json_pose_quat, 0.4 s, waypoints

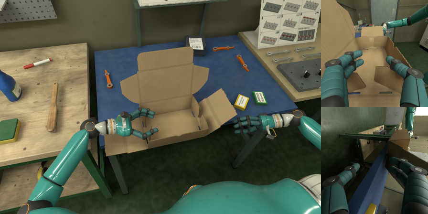R 422 -291 851, 23 90 -37, -2 39 92, 69, tips 0 -44 146, 12 42 146, -12 42 147. L 471 90 941, 3 -98 -17, -99 -1 -10, 52, tips 0 35 145, 12 -35 146, -12 -33 147. Base. Camera 24 181 1608, 60 -17 -78, -23 -97 3
{"right": {"position": [0.422, -0.291, 0.851], "rotation": [0.101, 0.056, 0.827, 0.551], "gripper": 0.069, "thumb": [0.000, -0.044, 0.146], "index": [0.012, 0.042, 0.146], "middle": [-0.012, 0.042, 0.147]}, "left": {"position": [0.471, 0.090, 0.941], "rotation": [0.424, 0.519, -0.562, 0.484], "gripper": 0.052, "thumb": [0.000, 0.035, 0.145], "index": [0.012, -0.035, 0.146], "middle": [-0.012, -0.033, 0.147]}, "base": [0.000, 0.000, 0.000]}

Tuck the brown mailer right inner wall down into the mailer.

{"right": {"position": [0.424, -0.253, 0.907], "rotation": [0.102, 0.048, 0.863, 0.492], "thumb": [0.000, -0.044, 0.145]}, "left": {"position": [0.472, 0.090, 0.935], "rotation": [0.428, 0.521, -0.559, 0.483], "gripper": 0.054, "thumb": [0.000, 0.036, 0.145], "middle": [-0.012, -0.035, 0.147]}}
